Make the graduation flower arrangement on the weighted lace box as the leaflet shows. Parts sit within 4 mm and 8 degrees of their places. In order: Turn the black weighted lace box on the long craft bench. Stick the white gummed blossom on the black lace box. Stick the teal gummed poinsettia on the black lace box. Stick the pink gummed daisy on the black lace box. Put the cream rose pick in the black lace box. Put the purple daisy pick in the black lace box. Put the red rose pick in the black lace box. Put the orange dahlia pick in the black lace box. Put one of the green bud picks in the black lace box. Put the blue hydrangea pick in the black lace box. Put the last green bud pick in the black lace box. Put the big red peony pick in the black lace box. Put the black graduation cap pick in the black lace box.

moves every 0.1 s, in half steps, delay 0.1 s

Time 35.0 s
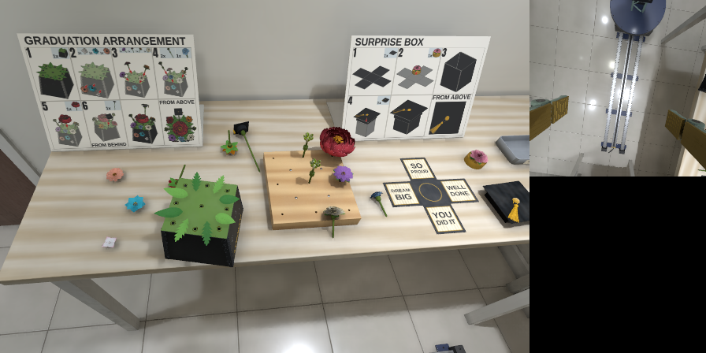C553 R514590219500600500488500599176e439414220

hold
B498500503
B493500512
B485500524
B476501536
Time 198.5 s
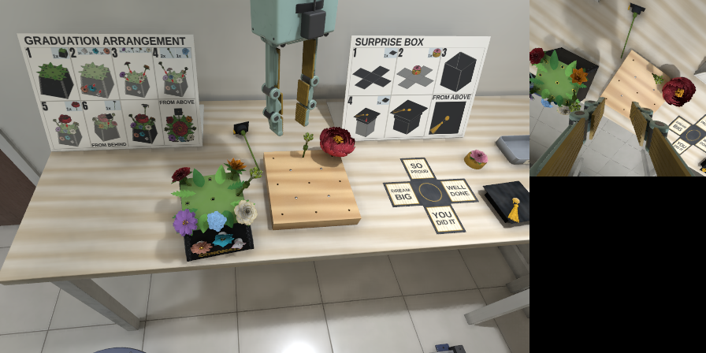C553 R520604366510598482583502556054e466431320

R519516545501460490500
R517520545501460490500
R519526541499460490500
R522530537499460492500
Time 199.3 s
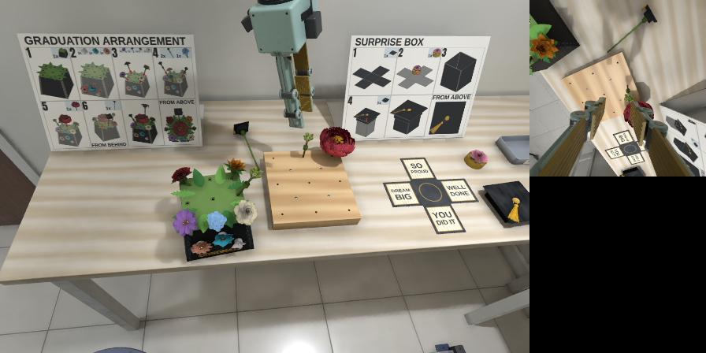C553 R529614384528595491539498592050e465440332

R513538523496468496500
R509528515498476496500
R505516508500486498500
hold
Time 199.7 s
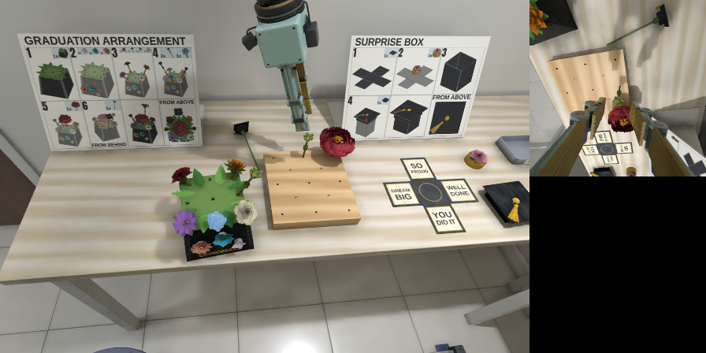C553 R531622389533594494517500599050e466446336

hold
hold
hold
R510524499
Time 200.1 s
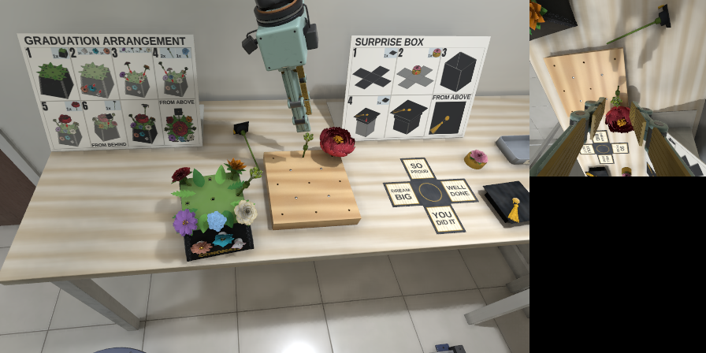C553 R532622389533594495514500599050e467446336

R516544497
R520558497
R516548497
R514540497
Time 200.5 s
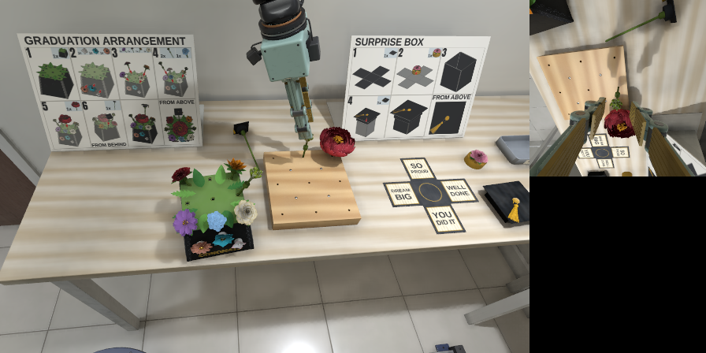C553 R534630389533594495515500599050e470451339

R512534497
R506520498
R502506500
hold
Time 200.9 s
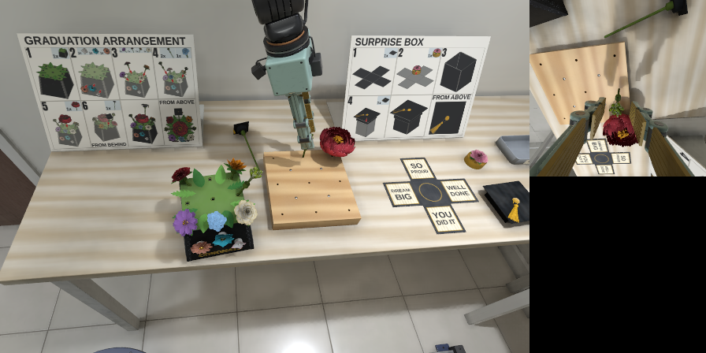C553 R537637388533594495515500599050e474456341

R500500498500498498460
hold
R498500500500500500500
hold
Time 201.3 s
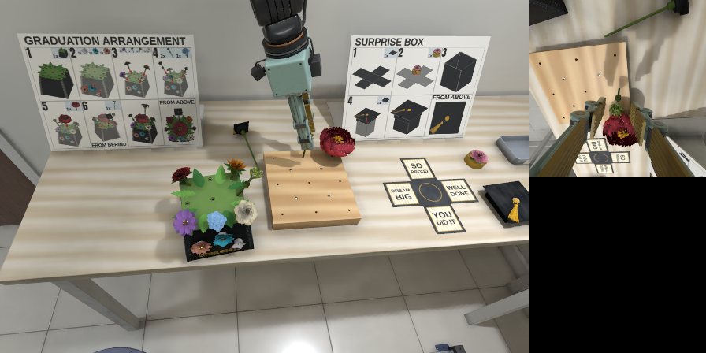C553 R536637388534594495514500599049e474456341

hold
hold
R500498500
R502482500
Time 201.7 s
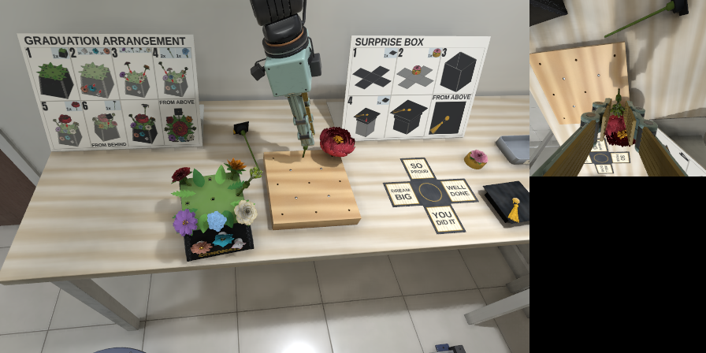C553 R536637388533594495514500599026e474456341

R502466498
R500450498
R500450498
R500456500
